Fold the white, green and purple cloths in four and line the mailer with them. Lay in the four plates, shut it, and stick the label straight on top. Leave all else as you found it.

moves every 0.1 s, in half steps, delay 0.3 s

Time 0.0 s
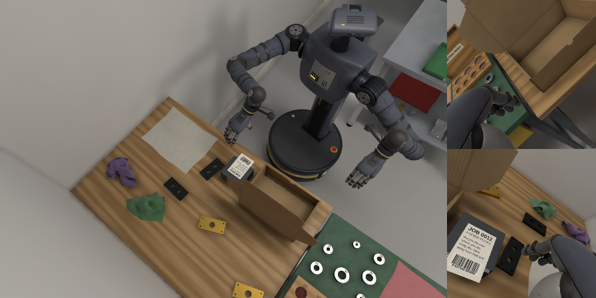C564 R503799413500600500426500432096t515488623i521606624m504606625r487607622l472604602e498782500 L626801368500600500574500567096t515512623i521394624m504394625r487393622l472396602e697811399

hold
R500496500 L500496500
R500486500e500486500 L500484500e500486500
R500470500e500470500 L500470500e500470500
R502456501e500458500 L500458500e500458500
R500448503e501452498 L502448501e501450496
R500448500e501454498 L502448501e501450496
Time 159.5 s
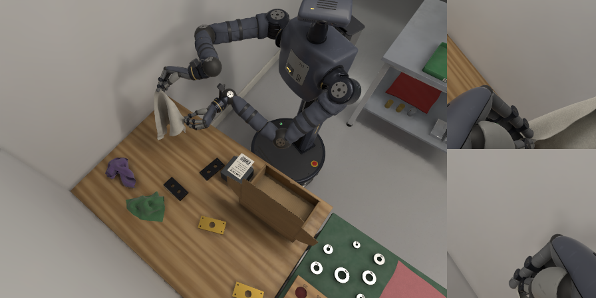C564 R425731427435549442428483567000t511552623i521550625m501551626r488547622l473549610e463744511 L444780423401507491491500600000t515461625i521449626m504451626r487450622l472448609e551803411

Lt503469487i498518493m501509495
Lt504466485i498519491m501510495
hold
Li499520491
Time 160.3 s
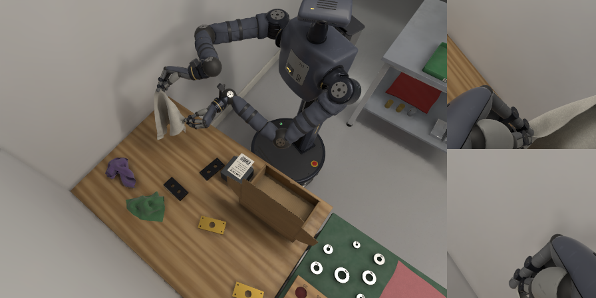C564 R425731427435549442428483567000t511552623i521550625m501551626r488547622l473549610e463744511 L444780423401507491491500600000t516453624i522447626m503456624r487453622l473451609e551803411

hold
hold
L498500499t501473487
hold
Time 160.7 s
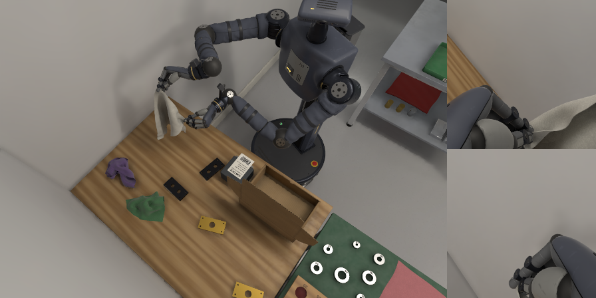C564 R425731427435549442428483567000t511552623i521550625m501551626r488547622l473549610e463744511 L444780423401507491491500600000t518453624i522445627m505456624r487453622l473451609e551803411

hold
hold
hold
hold
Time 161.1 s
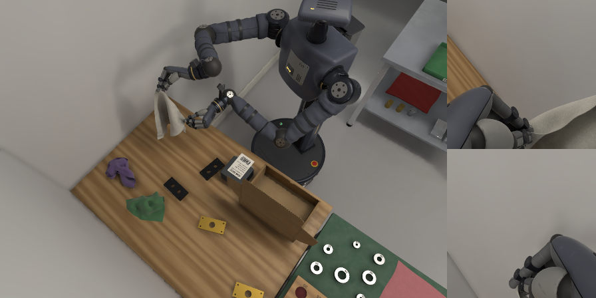C564 R425731427435549442428483567000t511552623i521550625m501551626r488547622l473549610e463744511 L444780422401507491491500600000t517452624i522445627m505457624r487453622l473451609e551803411

hold
hold
hold
R500500503502498501500 L503498500500502497500
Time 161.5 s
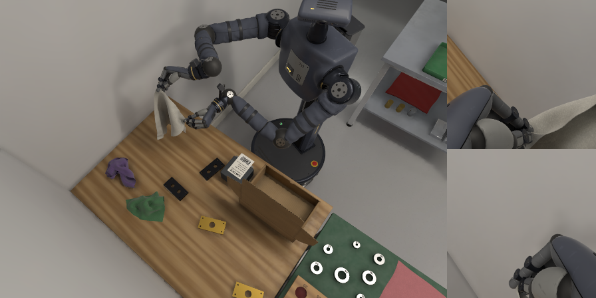C564 R425731427435549442428483567000t511552623i521550625m501551626r488547622l473549610e463744511 L444780423401507491491500600000t517452624i522445627m505457624r487453622l473451609e550803411

R499500504504494501500 L506494500497502495500e499490483
R496500507507488504500 L510490498494502492500e496484471
R495500509510482506500 L513486498491504489500e499484467
R494502513513480506500 L513486500490506487500e502488473
R496500515513480506500 L514484502489508485500
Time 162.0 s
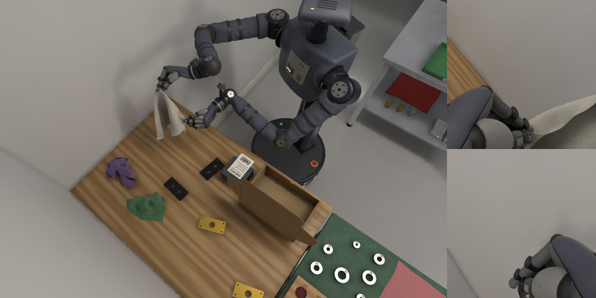C564 R425731428437550441425480563000t511552623i521550625m501551626r488547622l473549610e463744513 L445779422401510492492503600000t517452624i522445627m505457624r487453622l473451609e550801407

R496502515512480508500 L514484502488506487500
R497504513512480508500 L514484499488506487500
R497504513514480509500 L513484500489506485500
R497504513514480509500 L513484500487506484500
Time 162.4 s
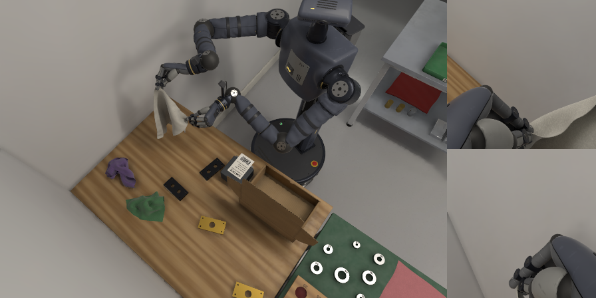C564 R424732431443553437418470549000t511552623i521550626m501551626r488547622l473549610e462744523 L448776422402519495497512599000t517452624i522445627m505457624r487453622l473451609e551799402

R498506514513480506500 L513484500487506484500
R497506513513480506500e501496545 L513484500489508485500
R497504513512480508500e502494544 L513486503489508485500
R496504515512480508500 L513488503486506486500
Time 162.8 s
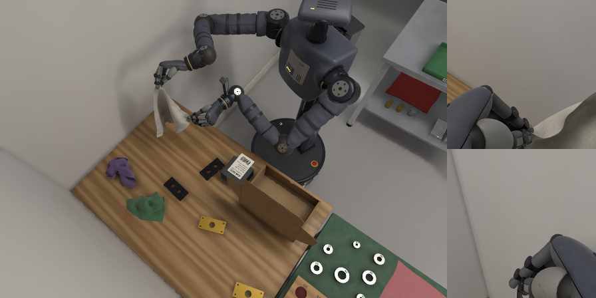C564 R423733433450557434414462532000t511552623i521550626m501551626r488547622l473549610e462745532 L451773423405530497504521598000t517452624i522445627m505457624r487453622l473451609e550797399

R497506516513480506500 L512486502486506486500e494480482
R497508516515480507500 L509486502487508484500e493478481
R498508514514480509500 L510486503487508484500e493480484
R498508514512480508500 L510486503487506484500
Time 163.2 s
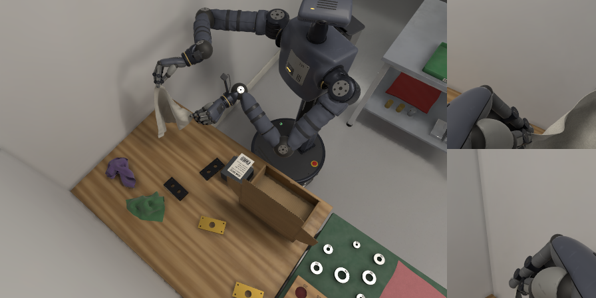C564 R423735436457561433412455515000t511552623i521550626m501551626r488547622l473549610e463744541 L453770423408540499511529595000t517452624i522445627m505457623r487453622l473451609e550794395

R500508516512480508500 L510484503487506484500
R499508517513480506500 L510486503487508484500
R497508516513480506500 L512486505486508483500
R498508514512480508500 L510486506486508483500
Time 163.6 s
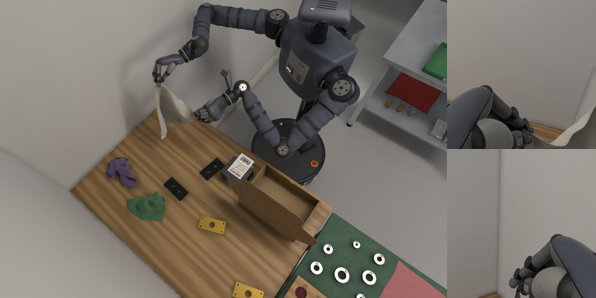C564 R423737439463565434414449497000t511552623i521550626m501551626r488547622l473549610e465744549 L456768424414550499520537591000t517452624i522445627m505457623r487453622l473451609e548790392

R498510514512480508500 L509486505487508484500
R499510517513480506500 L508488506487506484500
R499508517513480506500 L508488506486506483500e488472492
R499508517512480508500 L509486508486508483500e488470490
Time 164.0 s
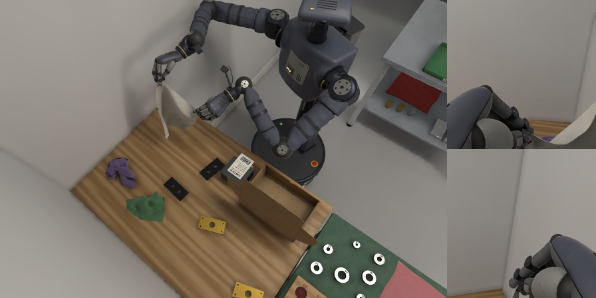C564 R423739443470570435418446480000t511552623i521550626m501551626r488547622l473549610e467744556 L458765425420560498530543585000t517452624i522445627m505457623r487453622l473451609e547786390

R500512516514480509500 L510486506486508483500
R500514516515480507500 L510488506486508483500
R500514518513480506500 L508488506486508483500
R503514518512480508500 L506488508486508480500
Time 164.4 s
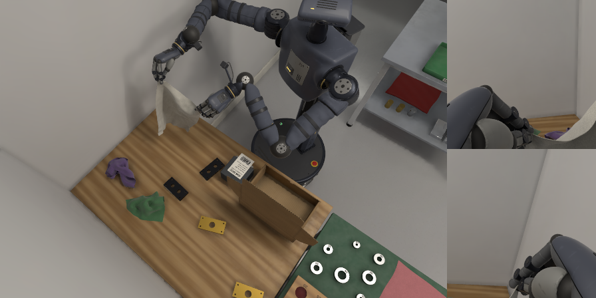C564 R423741446475575438426445462000t511553622i521550626m501551626r488547622l473549610e469743561 L460763426429570495540547579000t516452624i522445627m505457623r487453622l473451609e544780389

R503514518512480508500 L508488509486508480500
R502514520512480508500 L508488509486508483500
R501518517513480506500e508492515 L509490508486508483500
R503520515513480506500e507492511 L509490508484508481500
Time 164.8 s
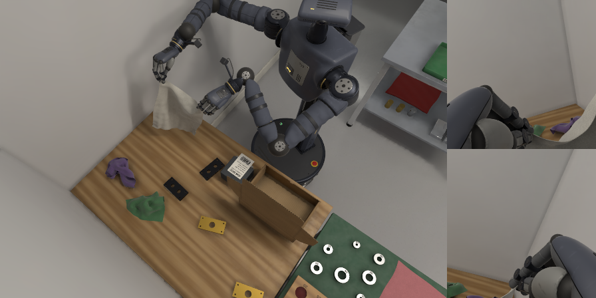C564 R423745451480579443436445447000t511553622i521550625m501551626r488547622l473549610e471742565 L462761428438578491552549570000t517452624i522445627m505457623r487453622l473451609e541775389

R503518518512480508500 L508492509484508481500
R503520521514480509500 L505492510484508481500
R503520521515480507500 L507490511486508480500
R503520518513480506500 L507488511486508480500e486466504
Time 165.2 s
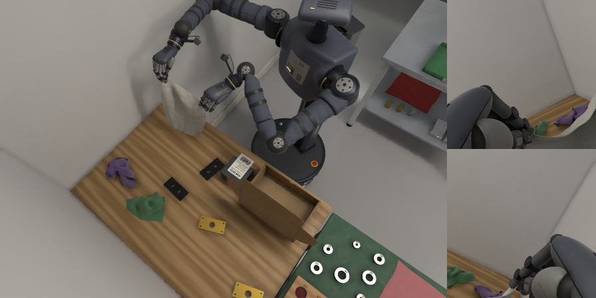C564 R424749454484584448447448433000t511553622i521550625m501551626r488547622l473549610e473741568 L465759429448584485562549561000t516452624i522445627m505457623r487453622l473451609e539769389

R503520518512480508500 L507490511484508481500e487454500
R503520518512482508500 L507490511486508483500e490448497
R504516514509488505500 L506492508489506485500e494454495
R504510508506492502500 L503496505494504492500e498466493
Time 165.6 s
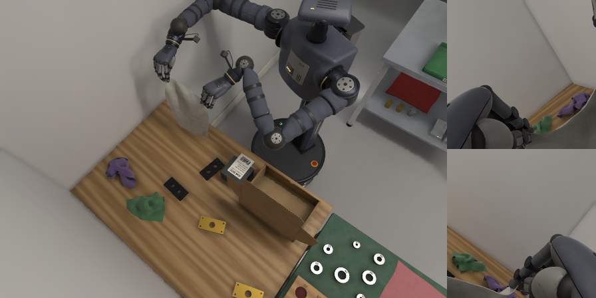C564 R424753459487588454461453421000t511553622i521549625m501551626r488547622l473549610e474742570 L466757431460589477572546552000t516452624i522445627m505457623r487453622l473451609e536761390

L502498501498502496500
R500500500
hold
hold
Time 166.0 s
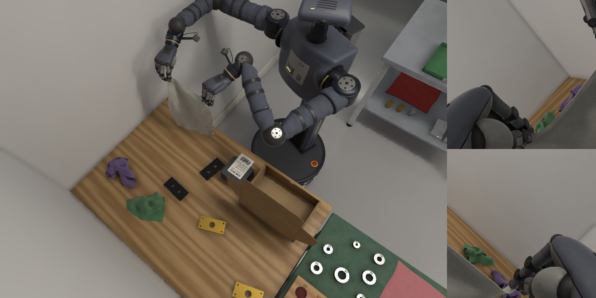C564 R425756461488590458467456416000t511553622i521549625m501551626r488547622l473549610e474743570 L467756432465590473577544547000t516452624i522445627m505457623r487453622l473451609e535754389

hold
hold
hold
hold
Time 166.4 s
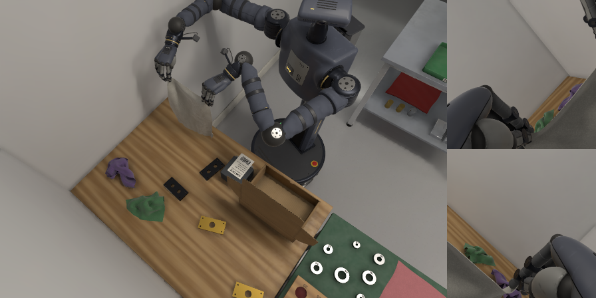C564 R425756461488590458467456416000t511553622i521549625m501551626r488547622l473549610e474743570 L467756432465590474577543547000t516452624i522445627m505457623r487453622l473451609e535754389

hold
hold
hold
hold
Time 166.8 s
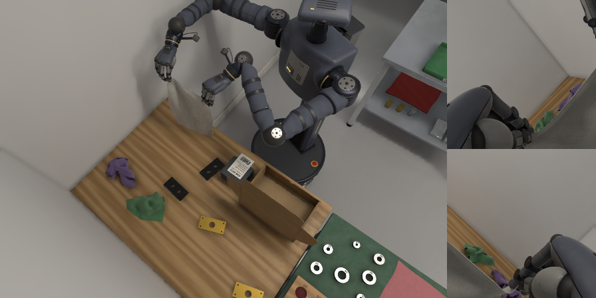C564 R425756461488590458467456416000t511553622i521549625m501551626r488547622l473549610e474743570 L467756432465590474577543547000t516452624i522445627m505457623r487453622l473451609e535754389

hold
hold
hold
hold
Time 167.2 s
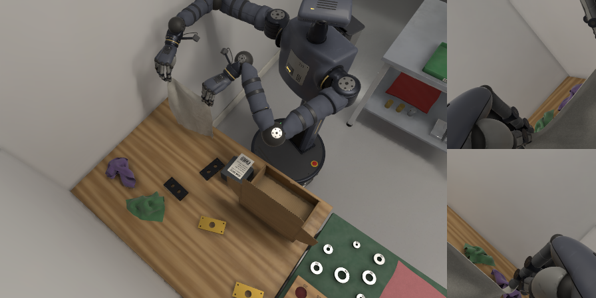C564 R425756461488590458467456416000t511553622i521549625m501551626r488547622l473549610e474743570 L467756432465590474577543547000t516452624i522445627m505457623r487453622l473451609e535754389

hold
hold
hold
hold
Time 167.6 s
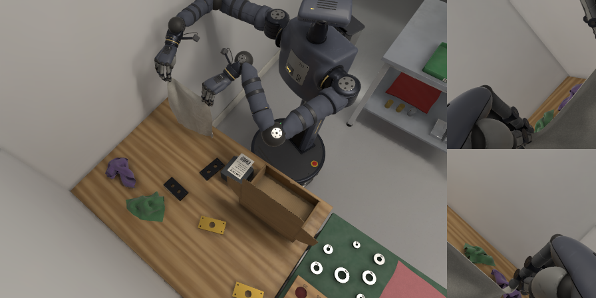C564 R425756461488590458467456416000t511553622i521549625m501551626r488547622l473549610e474743570 L467756432465590474577543547000t516452624i522445627m505457623r487453622l473451609e535754389

hold
hold
hold
R500506500502500501500 L500506497
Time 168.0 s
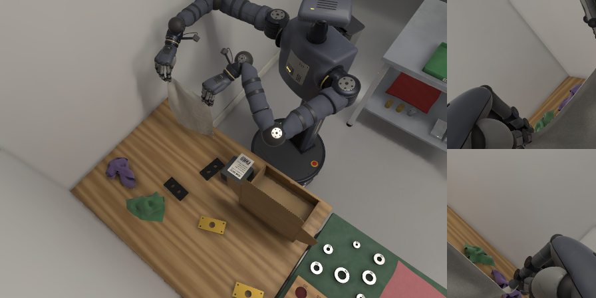C564 R425756461488590458467456416000t511553622i521549625m501551626r488547622l473549610e474743570 L467756432465590474577543547000t516452624i522445627m505457623r487453622l473451609e535754389

R500514497503500500500 L498514496e505492491
R498524493504500498500 L495524493501500498500e510490482
R495532490505500497500 L493530489505500497500e512488479
R492538488505500497500 L493536486507500495500e514490478
R492538485505500497500 L493536484505500497500
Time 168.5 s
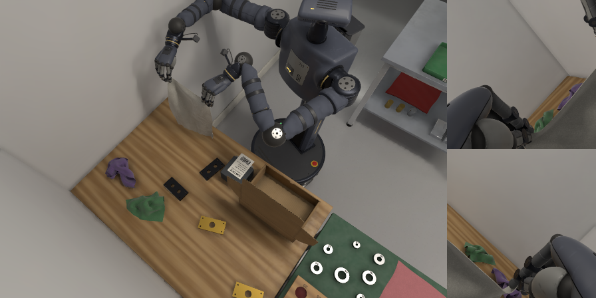C564 R425758461488590459467457416000t511553622i521549625m501551626r488547622l473549610e474743569 L467758432465590474577543547000t516452624i522445627m505457623r487453622l473451609e536753387

R489534483505500497500 L490534481505500497500
R487530481505500497500 L488532480505500497500
R487530478505500497500 L487530476505500497500
R485528477505500497500e485498469 L482528475505502497500
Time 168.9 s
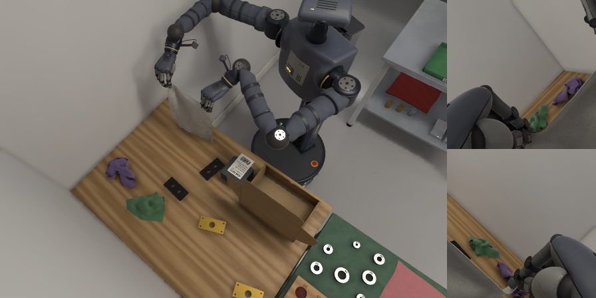C564 R423766459490592462466461414000t511553622i521549625m501551626r488547622l473549610e472745566 L465766429468592478578539549000t516452624i522445627m505457623r487453622l473451609e538754383

R482528475505500497500 L482528472505502497500
R481526473504500498500 L482528472505500497500
R484528473504500498500 L484528473
R484526473504500498500 L484526473504500498500
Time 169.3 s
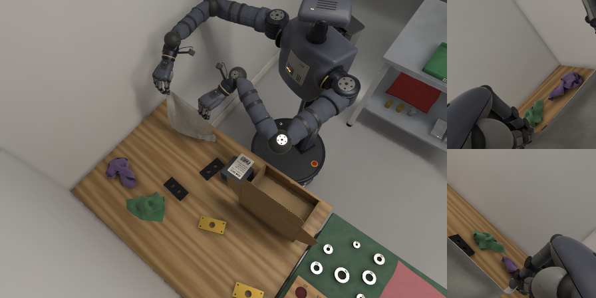C564 R420772454493594466465466413000t511553622i521549625m501551626r488547622l473549610e469745559 L462772424470594482580535550000t516452624i522445627m505457623r487453622l473451609e541757381

R484528473505500497500 L482526475505500497500
R485528474505500497500 L481528476505500497500
R484528476504500498500 L481530476504500498500
R482526477504500498500 L482528475504500498500e508506494
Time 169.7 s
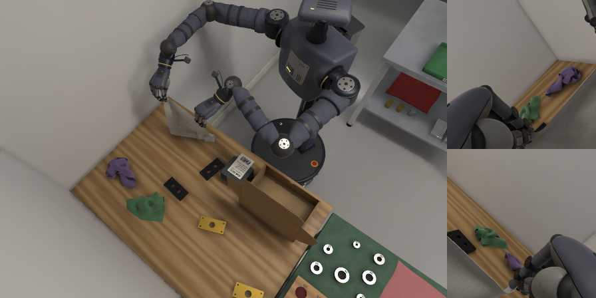C564 R416778448495595469465470412000t511553622i521549625m501551626r488547622l473549610e466747551 L458778418472595485580532551000t516452624i522445627m505457623r487453622l473451609e543761379

R482526477504500498500 L484528476503500497500
R484528476504500498500 L484528476504500498500
R484530473504500498500 L484530476505500497500
R482528472503502497500 L484526473
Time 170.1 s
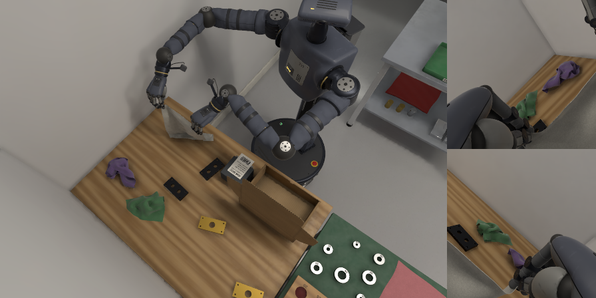C564 R412784443498596472464473411000t511553622i521549625m501551626r488547622l473549610e464749544 L454785413475596488581528552000t516451624i522445627m505457623r487453622l473451609e545763378

R482526472503502497500 L484526473504500498500
R484526473504500498500 L484526473504500498500
R484526473504500498500 L484526473504500498500
R484526473504500498500 L485526471504500498500
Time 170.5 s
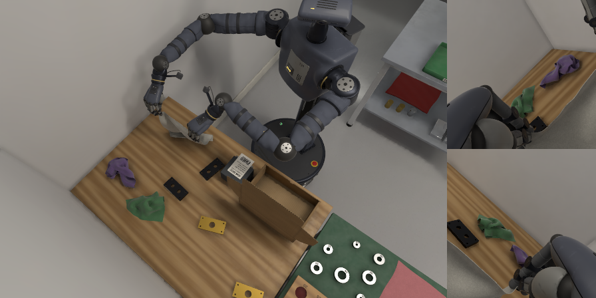C564 R408791437500597475463477410000t511553622i521549625m501551626r488547622l473549610e463752534 L450791408477597490581525553000t516451624i522445627m505457623r487453622l473451609e546765378

R484526473504500498500 L485526471504500498500
R484526473504500498500 L484526473504500498500
R484526473504500498500 L484526473503500497500
R484524476 L485524474503500497500
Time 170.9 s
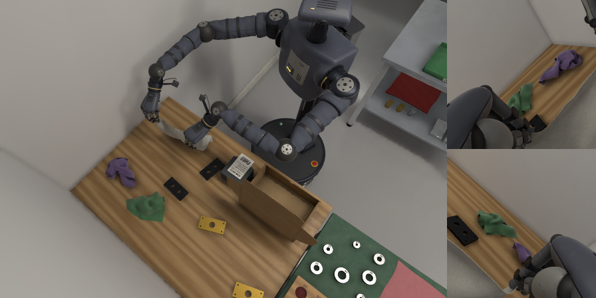C564 R405797432502598478463480409000t511553622i521549625m501551626r488547622l473549610e463754523 L446797402479597494582521553000t516451624i522445627m505457623r487453622l473451609e547767378

R489518483503500500500 L488516480
R493510489 L493508489
R497502495 L497502497
Le500494497
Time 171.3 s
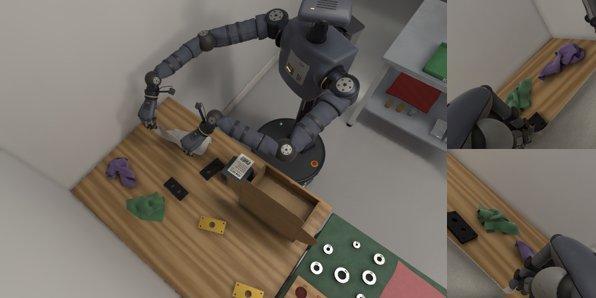C564 R401802427503598480463483409000t511553622i521549625m501551626r488547622l473549610e464756512 L443802396481598496582518554000t516451624i522445627m505457623r487453622l473451609e546769379

hold
hold
hold
hold
